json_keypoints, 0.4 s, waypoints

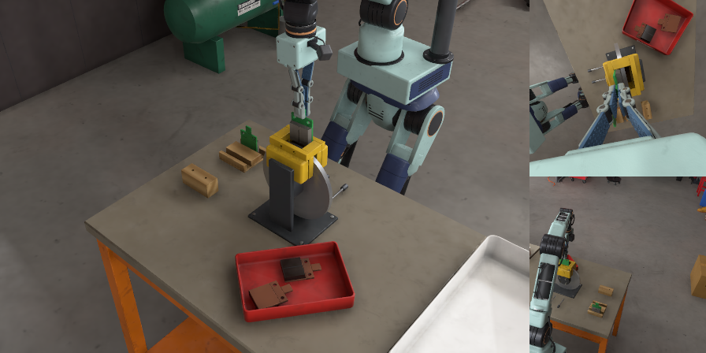R 554 191 1113, 0 4 -100, 100 10 1, 4. Camera 1369 983 1839, -51 -58 -63, -74 67 -2
{"arm": {"points": [554.2, 186.0, 1232.4, 542.2, 189.9, 1112.4, 566.4, 192.3, 1112.6]}}

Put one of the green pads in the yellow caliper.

{"arm": {"points": [554.2, 196.1, 1202.1, 544.6, 195.0, 1082.1, 564.6, 197.0, 1082.2]}}
